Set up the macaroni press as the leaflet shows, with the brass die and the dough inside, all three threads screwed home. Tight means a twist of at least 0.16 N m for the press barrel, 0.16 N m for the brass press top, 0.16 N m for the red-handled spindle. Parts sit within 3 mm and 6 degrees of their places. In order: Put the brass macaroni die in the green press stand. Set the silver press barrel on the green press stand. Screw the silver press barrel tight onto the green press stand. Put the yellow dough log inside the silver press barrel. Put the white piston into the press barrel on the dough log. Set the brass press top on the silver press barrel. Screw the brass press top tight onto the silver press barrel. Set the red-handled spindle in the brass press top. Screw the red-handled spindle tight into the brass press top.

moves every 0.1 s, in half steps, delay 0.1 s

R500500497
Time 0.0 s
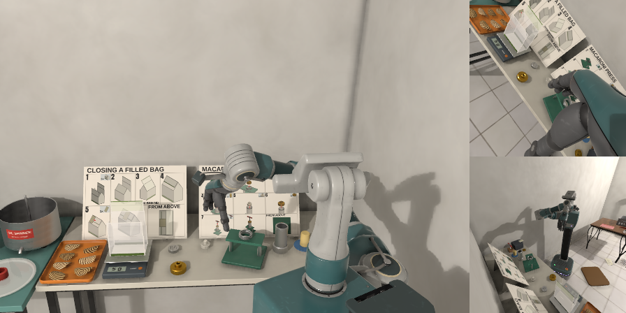C523 R490643481499600500453500588096t515488623i521606624m504606625r487607622l472604602e567627501

hold
Ri501500500r500489501l500498501
Ri502500500m501500500r500458494l502476507
Rm502500500r502437467l506446496
Rr503452448l507440467
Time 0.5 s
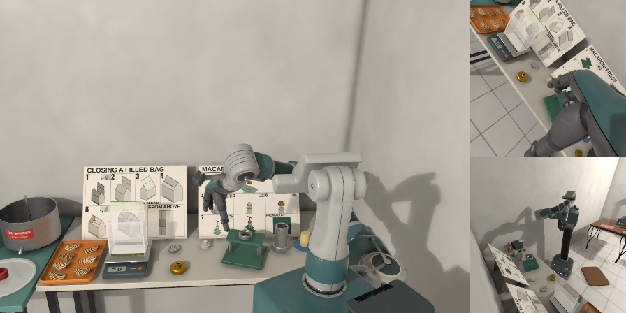C523 R490643481499600500453500588096t515488623i523605624m505606625r487574619l473587608e567627501

Ri501500500l505464455
Rr501497481l501491466
Rr500500496l500501485
Rr500500498l500501496
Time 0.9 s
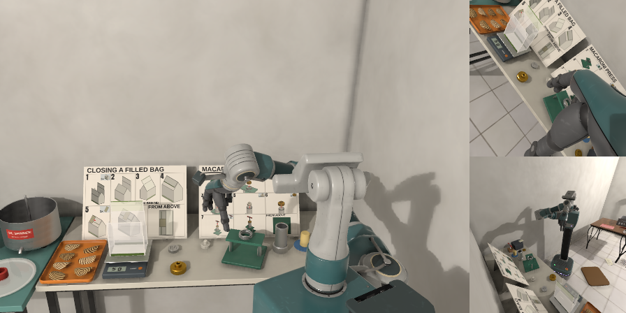C523 R490643481499600500453500588096t515488623i524605624m506606625r490539570l479538563e567627501

R498496496r500501496l500501498
R498490496r500500498e500492500
R498480496r500500498e502482501
R500472497e502474501
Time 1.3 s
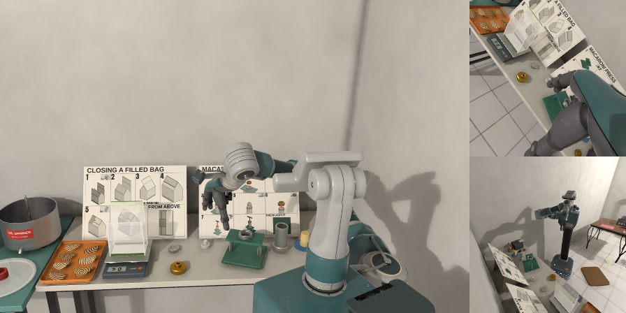C523 R490641481499600500453500588096t515488623i524605624m506606625r490540567l478539560e567626501

R500466497e502468501
R500458497e503458500
R498450496e501452498
R498444496e498452499
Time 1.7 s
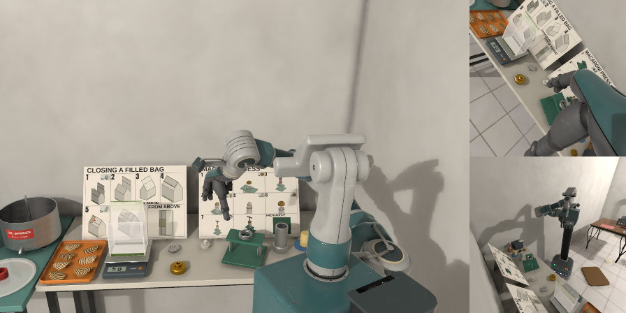C523 R490633481499600500453500588096t515488623i524605624m506606625r490540566l478539560e567619501

R498448496e500454500
R500454497e502456501
R500456497e502456501
R500454497e502456501
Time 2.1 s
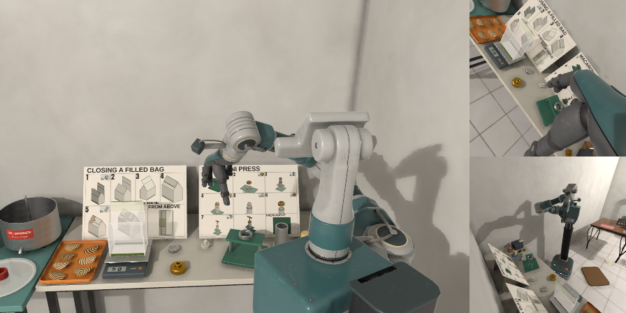C523 R490622481499600500453500588096t515488623i524605624m506606625r490540566l478539560e566608501

R498454496e502456501
R498452496e500454500
R498452496e500454500
R500452497e502456501
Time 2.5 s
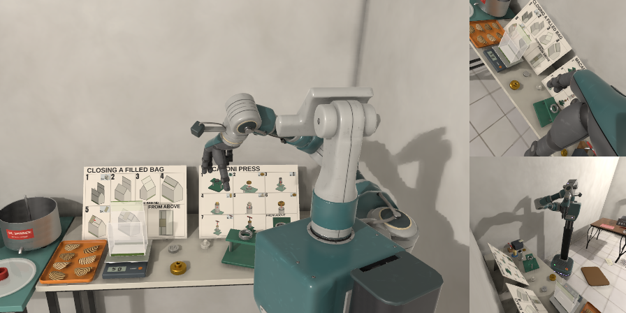C523 R490612481499600500453500588096t515488623i524605624m506606625r490540566l478539560e566598501

R500454497e502456501
R498454496e503456500
R498460496e502462501
R498460496e502462501
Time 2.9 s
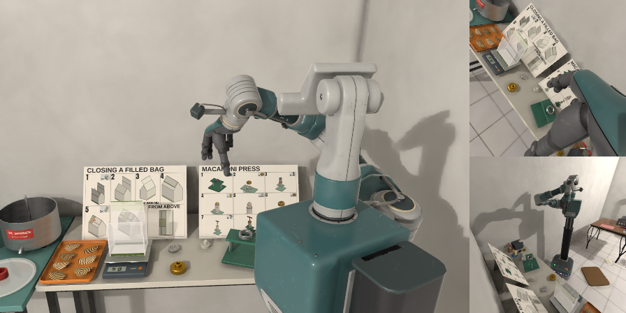C523 R490602481499600500453500588096t515488623i524605624m506606625r490540566l478539560e567588501

R498458496e502460501
R500458497e502458501
R500456497e502458501
R498454496e502456501
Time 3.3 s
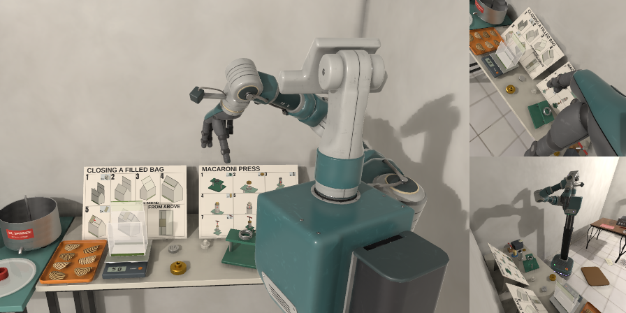C523 R490593482499600500453500588096t515488623i524605624m506606625r490540566l478539560e566579501

R498452496e500454500
R498454496e503456500
R498460496e503462500
R500466497e502468501
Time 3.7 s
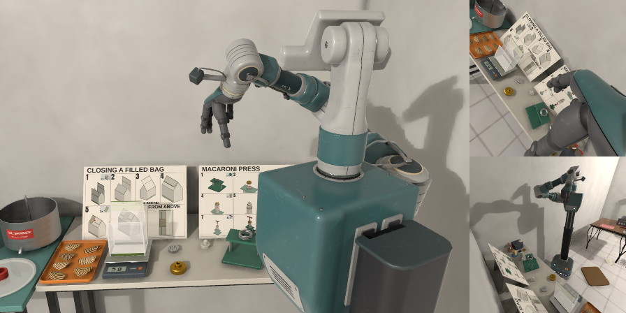C523 R490584481499600500453500588096t515488623i524605624m506606625r490540566l478539560e566569501

R500464497e502466501
R498466496e503466503
R500474494e503472503
R500482494e502482501
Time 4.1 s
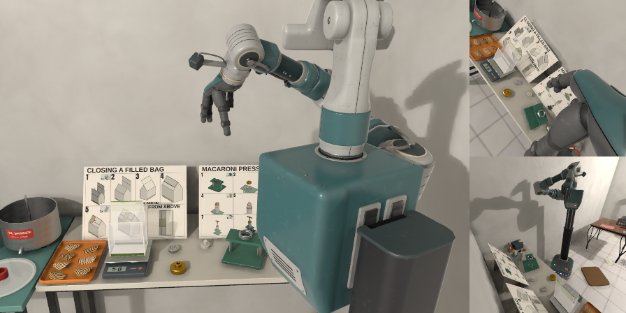C523 R490577482499600500453500588096t515488623i524605624m506606625r490540566l478539560e567562501

hold
hold
hold
hold
R498498496
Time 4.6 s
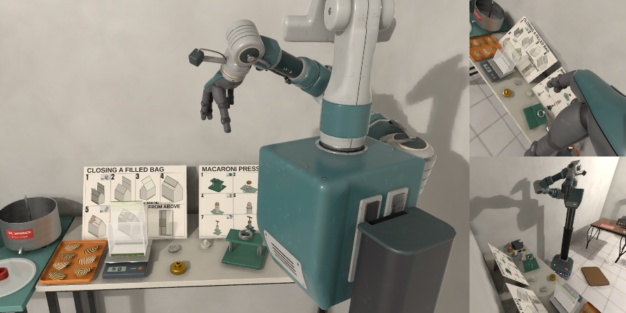C523 R490575481499600500453500588096t515488623i524605624m506606625r490540566l478539560e567560501

R498500496
R497504492497496500500
R495508488493494499500e506506502
R494514482487490500500e513506503
R492518475482488500500e513508503
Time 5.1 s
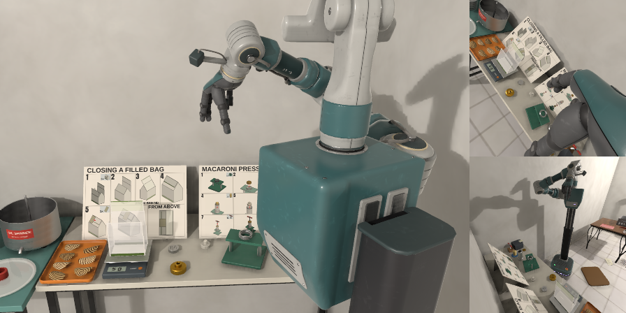C523 R490576480500600498451502587096t515488623i524605624m506606625r490540566l478539560e567560501

R493522468477484502500e513512503
R491524461473482503500e515518505
R491524452468480504500e517516504
R492522445462478504500e522520505
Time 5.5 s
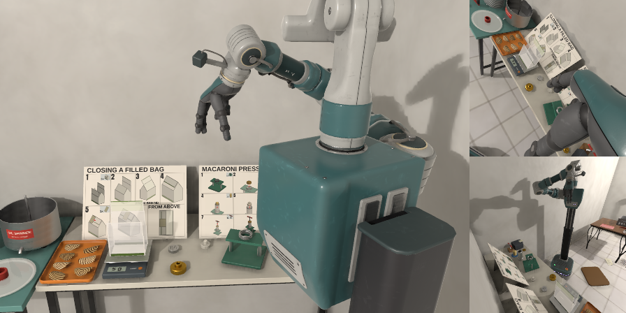C523 R489581474500598481441515580096t515488623i524605624m506606625r490540566l478539560e569562502

R492518438457476508500e520524504
R492512433451478511500e523524504
R492500430446480514500e526526504
R494488427442482516500e530532505
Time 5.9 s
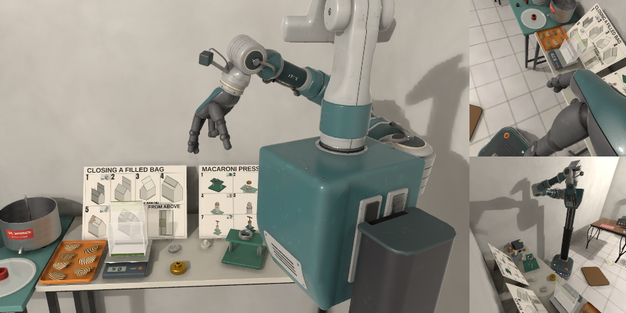C523 R487585460502588452428534561096t515488623i524605624m506606625r490540566l478539560e573566503

R495474429436486519500e531532503
R494458437429490521500e536528502
R490444450425496523500
R487430466424504524500e537534500
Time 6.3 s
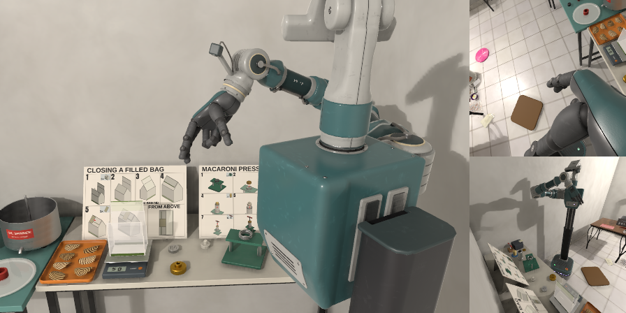C523 R487578445500557418418547533096t515488623i524605624m506606625r490540566l478539560e580572504

R485418484421510524500e544522498
R483410504420518523500e542526497
R481410528418524522500e534530495
R477414551421530519500e534530495
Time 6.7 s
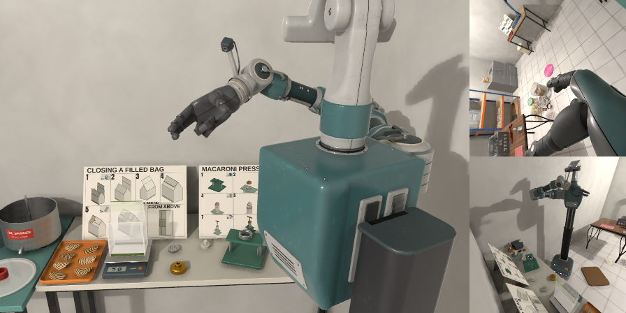C523 R484560440489503401411545511096t515488623i524605624m506606625r490540566l478539560e587578504

R474428573421536512500e529526494
R474446591422540505500e532524493
R473468608423544497500e525522492
R469492616424544490500e521520494
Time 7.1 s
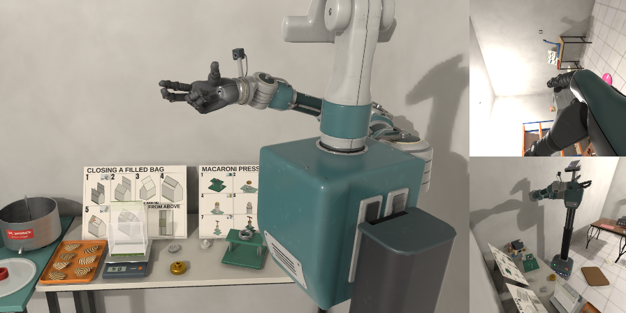C523 R477542456468448421410543508096t515488623i524605624m506606625r490540566l478539560e593583503

R466514616423544482500
R463536608423540473500
R463558592425536467500e497510500
R465576575426532460500e486512501
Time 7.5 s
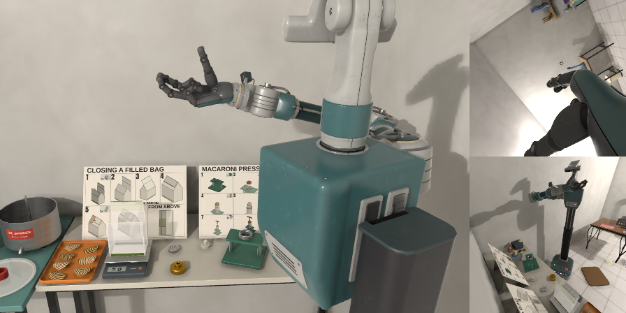C523 R469543483441424473420560507096t515488623i524605624m506606625r490540566l478539560e596586502

R469596555428526454500e485506503
R479614534431522451500e485502503
R490628521435520447500e483506501
R504642511435520441500e486508501
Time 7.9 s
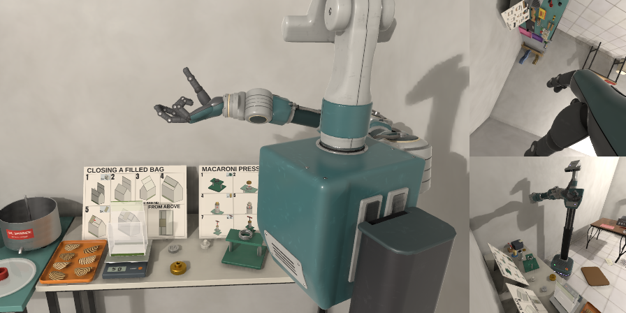C523 R462564499418447522443581484096t515488623i524605624m506606625r490540566l478539560e593587502

R521658510434522436500e484512500
R541672511434524433500e491520498
R559678511432526431500e498528496
R574674503434528433500e498536493
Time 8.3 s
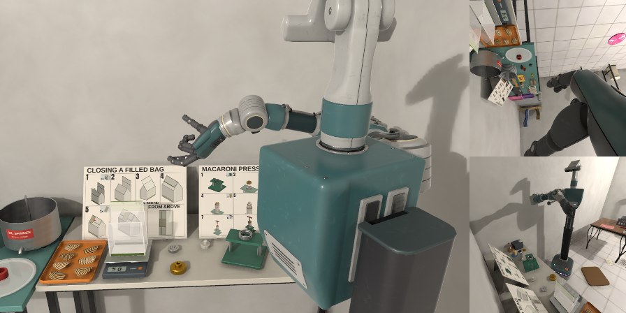C523 R466600503413506548478584450096t515488623i524605624m506606625r490540566l478539560e590591502

R586662492437526435500e499538492
R591642480440524438500e501538490
R593620472446522440500e501536490
R589598463449520446500e501532490
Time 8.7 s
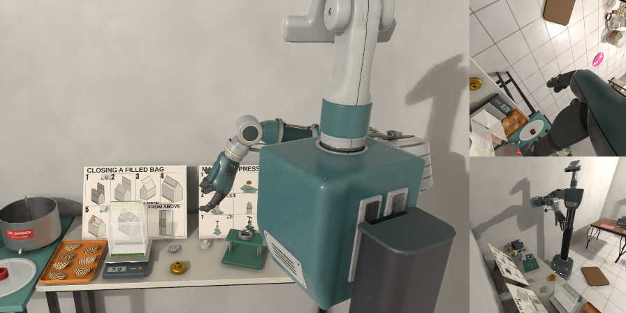C523 R485637503440566546501558418096t515488623i524605624m506606625r490540566l478539560e591599500

R582578460454516450500e503530490
R575560462458512456500e501526490
R567546462464508462500e502524491
R556534466471506467500
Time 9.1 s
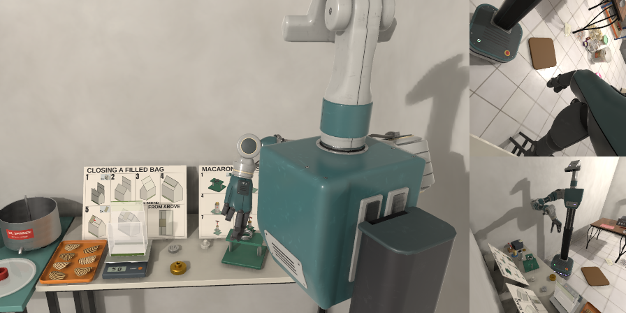C523 R504656495474594523506525403096t515488623i524605624m506606625r490540566l478539560e592605498

R544524470475506474500
R536516476479504479500
R527510481485502484500
R516506487491502489500
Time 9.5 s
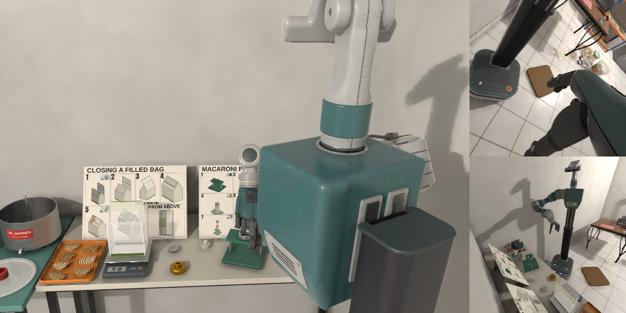C523 R516662488495600504506505400096t515488623i524605624m506606625r490540566l478539560e592608497

R507502492
hold
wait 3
R498500496
R498498493
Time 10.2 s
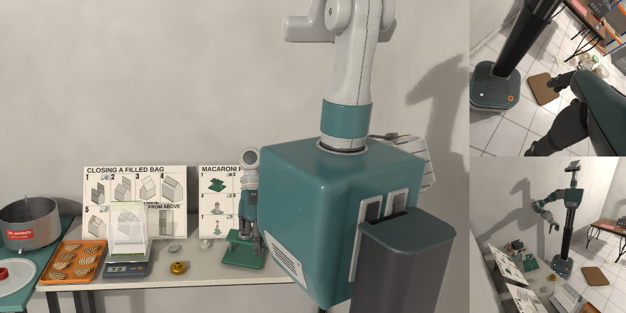C523 R518662487500600500505500400096t515488623i524605624m506606625r490540566l478539560e592609496

hold
hold
hold
B501500499
B505502497
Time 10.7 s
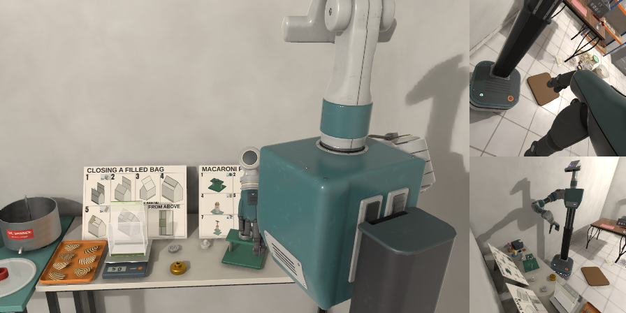C523 R518662487500600500505500400096t515488623i524605624m506606625r490540566l478539560e592609496

R498500499 B511504494
B517507490
B523509486
B528512483
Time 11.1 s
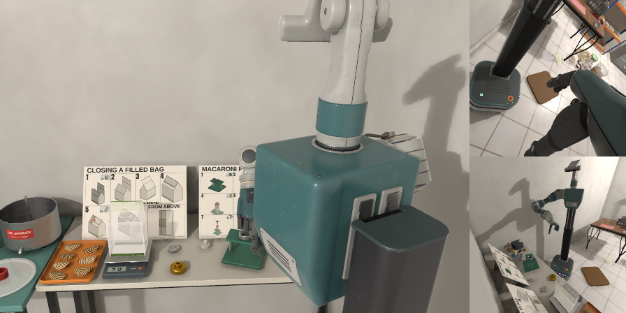C523 R517662490499600500504500400096t515488623i524605624m506606625r490540566l478539560e591609499

B534513480
B538515477
B542516475
B545517473
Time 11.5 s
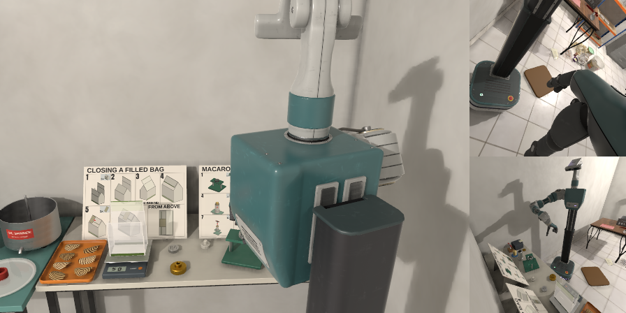C523 R512662502500600500498500400096t515488623i524605624m506606625r490540566l478539560e586609506

B549518471
B551519469
B553520468
B553520468
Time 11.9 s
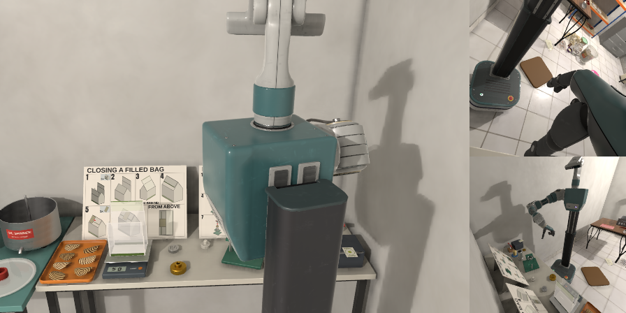C523 R505662519500600500489500401096t515488623i524605624m506606625r490540566l478539560e580609517

B553520468
B553519468
B552519469
B550519470
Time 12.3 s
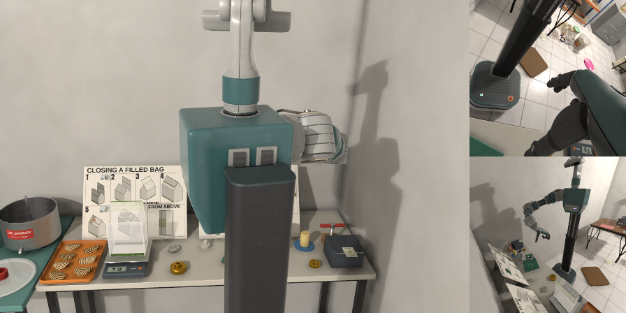C523 R500662539500600500480500402096t515488623i524605624m506606625r490540566l478539560e575609530

B547518472
B544517474
B540515476
B535514478
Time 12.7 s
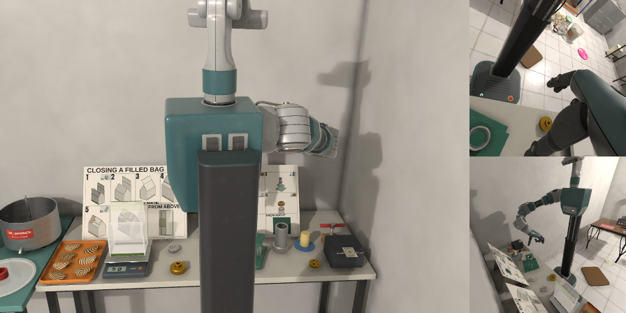C523 R497662558500600500471500404096t515488623i524605624m506606625r490540566l478539560e571609542

B530512481
B525510484
B520508488
B514506492
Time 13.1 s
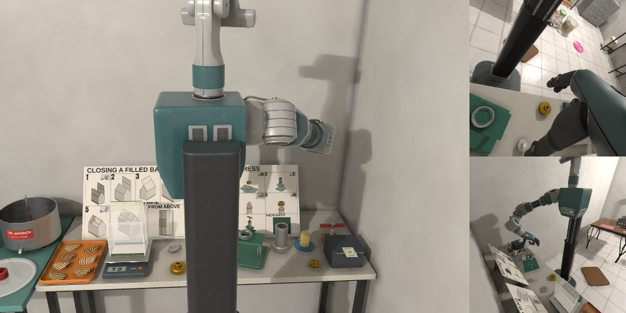C523 R497662570500600500466500406096t515488623i524605624m506606625r490540566l478539560e569609550

B508503495
hold
hold
hold
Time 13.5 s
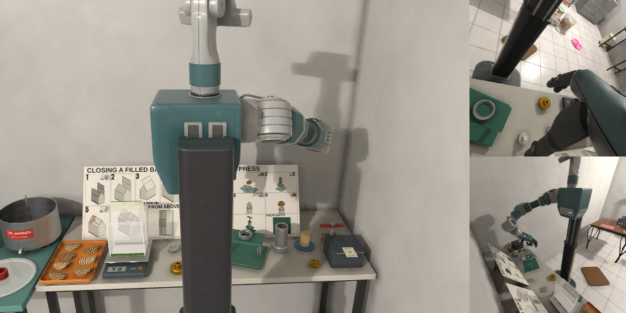C523 R496662574500600500464500407096t515488623i524605624m506606625r490540566l478539560e568609552

hold
hold
R511508496
R530518489500500497500
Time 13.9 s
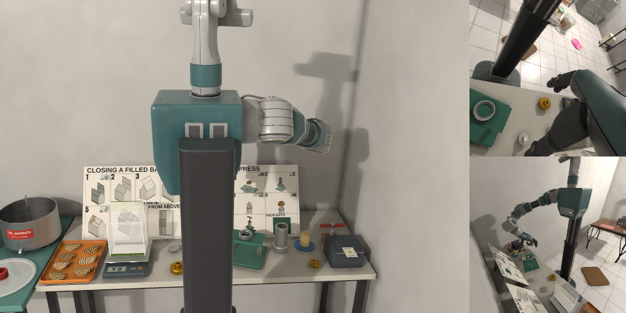C523 R496662574500600500464500407096t515488623i524605624m506606625r490540566l478539560e568609552

R558534481
R580548477498500496500
R594556473498500496500
R597558473498500496500
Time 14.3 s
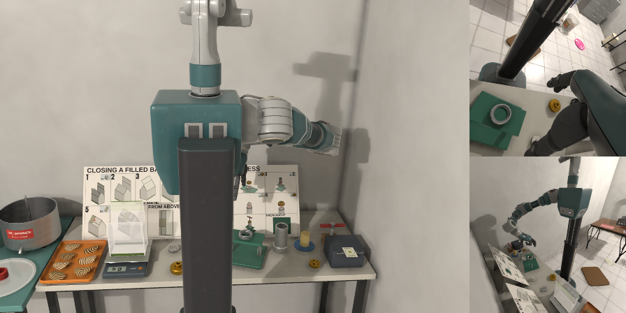C523 R508669571501600500464500407096t515488623i524605624m506606625r490540566l478539560e575610546

R597558473497500495500
R597558473498500493500e540492460
R597558473498500493500
R597560473500500494500
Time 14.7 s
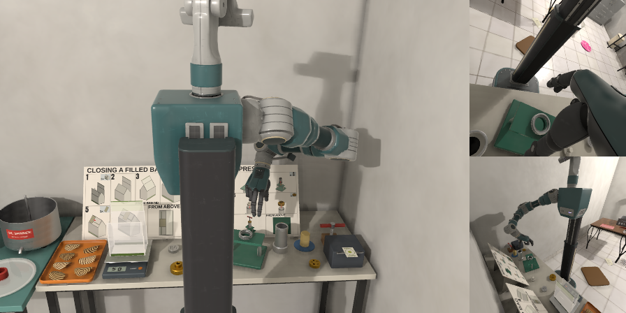C523 R530682566505600498464500407096t515488623i524605624m506606625r490540566l478539560e586610536

R596562474500498494500
R593564474498498496500
R590568475497500495500
R587574475500500494500
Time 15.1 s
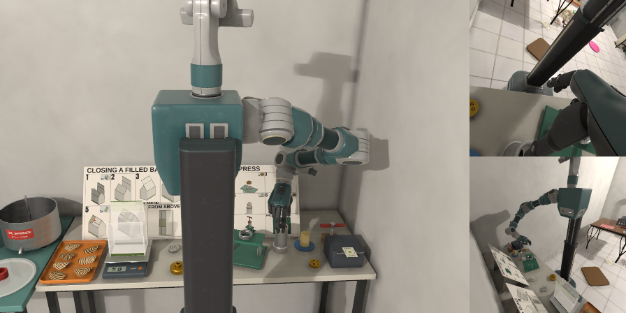C523 R551696561508600497465500406096t515488623i524605624m506606625r490540566l478539560e591610529

R583578477500500494500
R580580477500500494500
R568574479e483526504
R557564483500498497500
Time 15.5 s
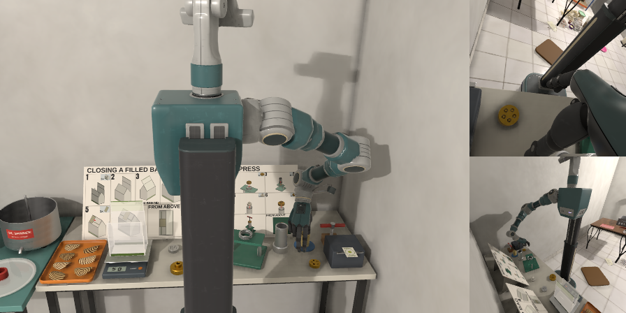C523 R569713557511599495464500407096t515488623i524605624m506606625r490540566l478539560e591614526

R539546489500498497500
R521528491500500497500
R507512495
hold
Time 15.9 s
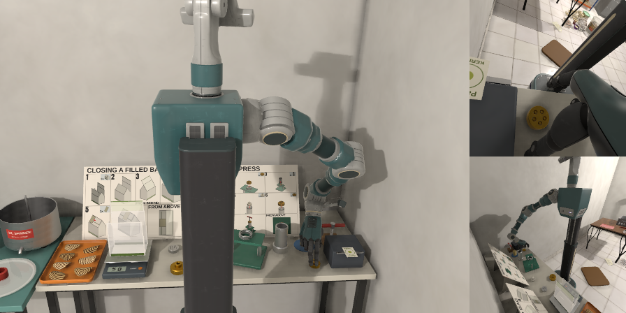C523 R579724555513599495465499406096t515488623i524605624m506606625r490540566l478539560e587619527

hold
R498498499
Rt500503501i500494501m500497500
R494504495t500508501i500489501m500492500
R487510491t500512501i500486500m500488500
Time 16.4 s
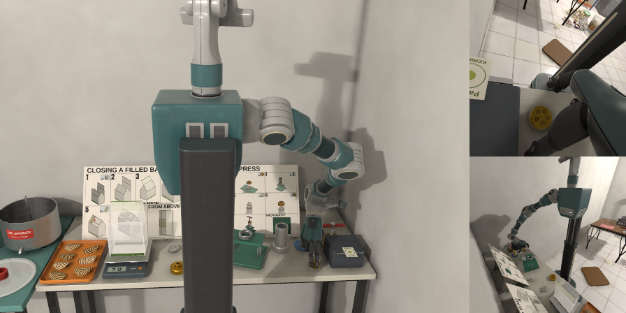C523 R579725555513599495465500406096t515488623i524603625m506605625r490540566l478539560e587619527

R487522491t500512500i500488500m500488500
R490530494t500511500i500488500m500488500
R494530495t500512500i500494500m500488500
R498522496t500507500i500495500m500490500
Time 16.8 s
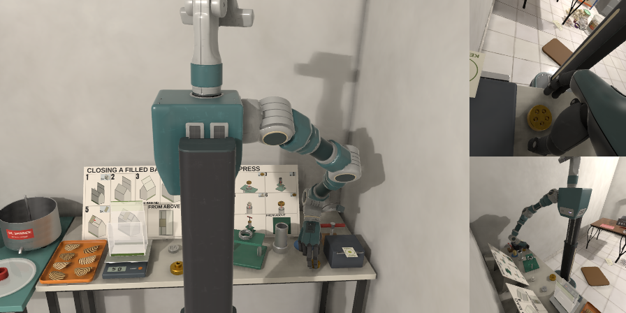C523 R577729553513599495464500407070t515503624i524586625m506590625r490540566l478539560e584622527

R500512497t500505500i500496500m500495500
Rt499500500i500499500m501500500
Rt500508500i500496500m500496500r500500499l501500499
Rt501519498i499491499m500491499r500500497l501500497
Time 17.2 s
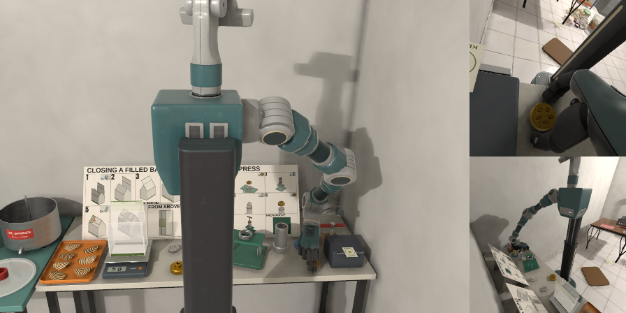C523 R577732553513599495464500407055t515511624i524581625m506582625r490540566l478539560e582624528

R498500499t501520497i499490499m500489498r500500497
Rt502522494i499488498m500487497r500500497l501500497
R497496497t502522494i499486498m500487498r500500497
Rt502521494r500500497l500500498
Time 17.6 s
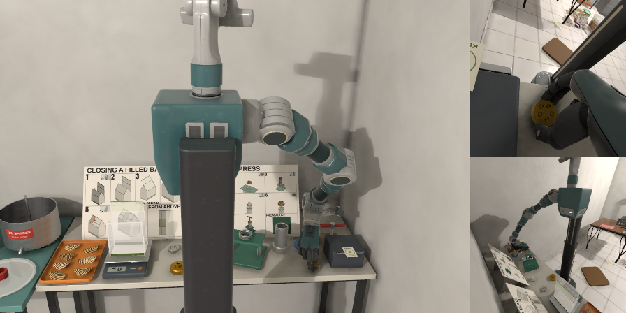C523 R577732553513599495464500407035t516524623i523574625m506575624r490540563l479539557e582625528

Rt502523493i499484497m499486497r500500497l500500498
Rt502525492m499486496r500500497l500500498
Rt502526492r500501497l500501498
R498496499
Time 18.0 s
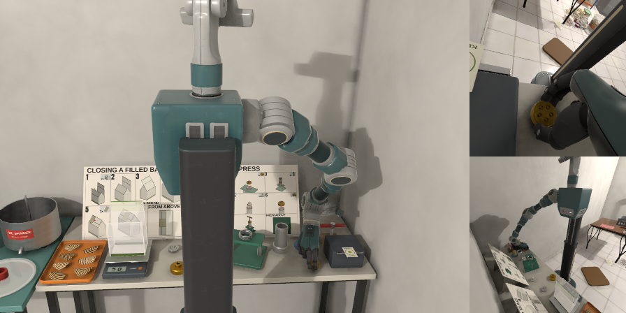C523 R577732553513599495465500407034t516523624i524572625m506573625r490540560l479540554e582624527

R496482499
R489466501500504500500r499501499l500501498
R465446507500518500500
R437432515501532498500
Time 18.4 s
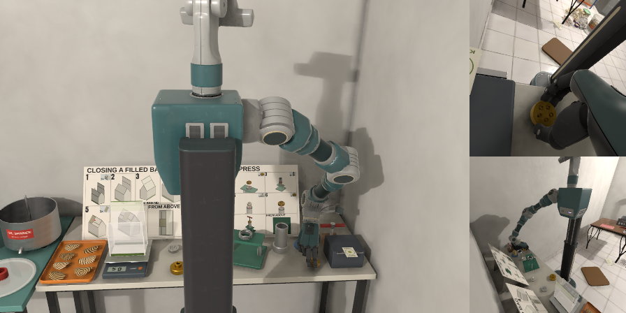C523 R576729553513599495464500407034t516523624i524572625m506572625r490541558l479541552e585622527

R418426519503542500500r500501499
R411428518502546501500e522470495
R408430518500548500500
R406430520500550500500
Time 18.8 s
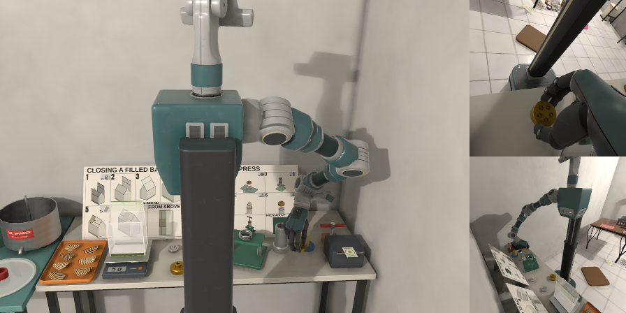C523 R560714557511599492439501421034t516523624i524572625m506572625r490542556l478541551e590615525

R404436520500550503500
R402444522502552501500
R395458524502556501500
R391472523502556501500e493504508
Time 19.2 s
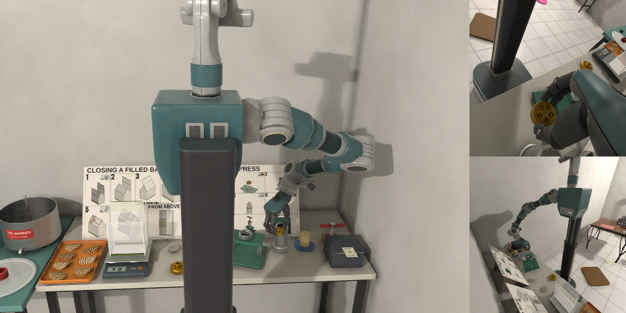C523 R540700561508599489415501448034t516523624i524572625m506572625r490542556l478541551e593612523

R398490521502552501500e488510511
R412504519502546501500e485518511
R439512513502532501500
R464514506502518501500
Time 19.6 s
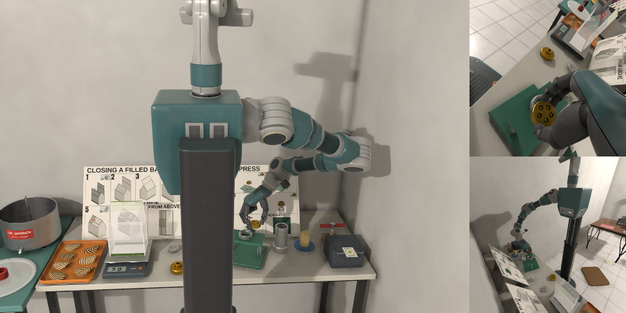C523 R519697565503599486401500484034t515523624i524572625m506572625r490542556l478541551e591614525

R484508500500510500500
hold
R497500497
hold
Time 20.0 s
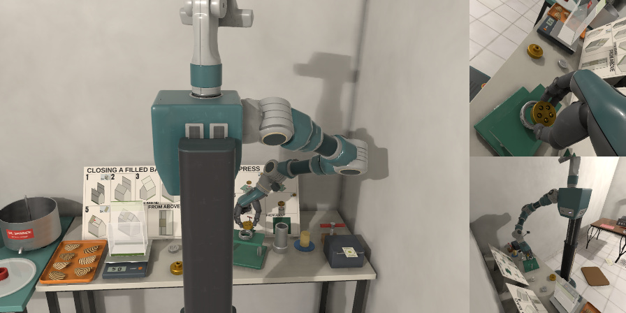C523 R514699566501599486400500493034t515523624i524572625m506572625r490542556l478541551e589616526

hold
hold
R494510492
R489522488
R491526489
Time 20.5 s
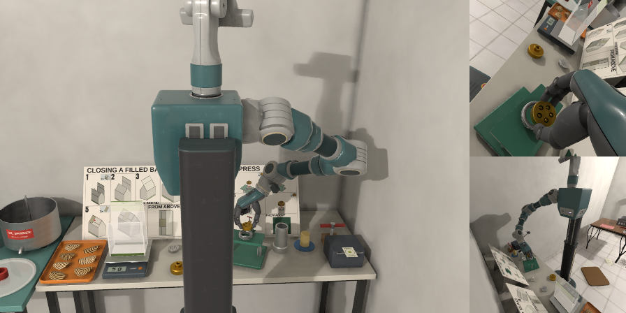C523 R514701565501599486400500493034t515523624i524572625m506572625r490542556l478541551e589616526

R495520493
R497516497
R498512499
hold
